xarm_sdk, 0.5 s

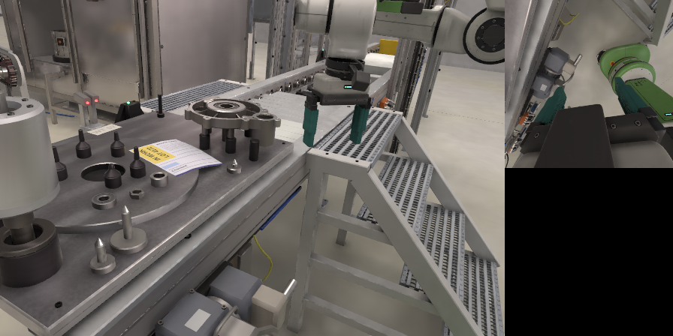R 306 362 342, 0 0 -100, 0 -100 0, 94. Camera -292 716 587, 86 -27 -43, -28 -96 6
arm.set_servo_cartesian([306.1, 361.6, 342.4, 180.0, 0.0, 0.0])
arm.set_gripper_position(850)

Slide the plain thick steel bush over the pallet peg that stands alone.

arm.set_servo_cartesian([305.1, 361.1, 303.1, 180.0, 0.0, 0.0])
